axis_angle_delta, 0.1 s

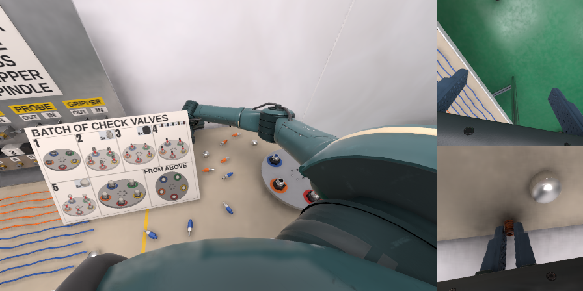R 674 -276 25, 49 -12 -86, 23 97 0, 12. L 237 424 265, 0 0 -100, -42 91 0, 110. Base. Head -34 45. Camera 97 -46 536, 59 -40 -70, -56 -83 0

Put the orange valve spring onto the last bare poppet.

right position: -0.4 0.0 1.3; gripper: 0.9
left position: 0.0 0.0 0.0
base: 0.0 0.0 0.0
